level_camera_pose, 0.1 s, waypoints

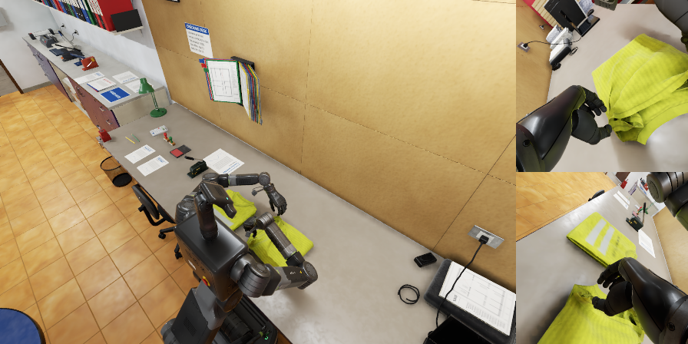R -109 1257 863, 0 100 0, -70 0 71, 26, tips 15 26 125, 21 68 125, 4 68 125, -13 67 122, -28 70 110. L 39 1258 1011, 0 100 0, -70 0 72, 26, tips 15 -26 124, 21 -67 125, 4 -68 125, -12 -68 121, -27 -70 109. Base. Camera 1359, -4 68 74, 100 6 0
R473814466500600500430500571026t500500500i500500500m500500500r500500500l500500500 L510814503500600500430500572026t500500500i500500500m500500500r500500500l500500500 B500500500

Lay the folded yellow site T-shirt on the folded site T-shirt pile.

R472817465501600500430501572044t500489500i500511500m500511500r500511500l500511500 L509817502501600499430502571045t500512500i500488500m500488500r500488500l500489500
